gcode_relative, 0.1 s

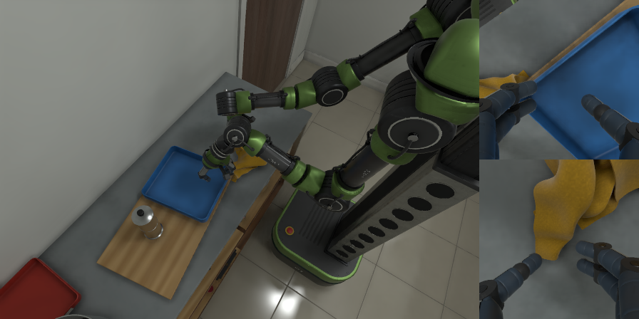R 559 86 52, 0 -1 -100, -11 99 -1, 38, tips 0 -28 146, 12 27 146, -12 27 146. L 473 334 113, 0 0 -100, 56 83 0, 50, tips 0 34 145, 12 -33 146, -12 -33 147. Base. Camera 184 694 978, 26 -45 -85, -84 -55 4

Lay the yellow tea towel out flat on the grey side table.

T1 G91 G1 X-0.1 Y-0.2 Z-1.6 A0.0 B0.0 C0.0 S37.6
T2 G91 G1 X0.0 Y0.0 Z0.0 A0.0 B0.0 C0.0 S50.4
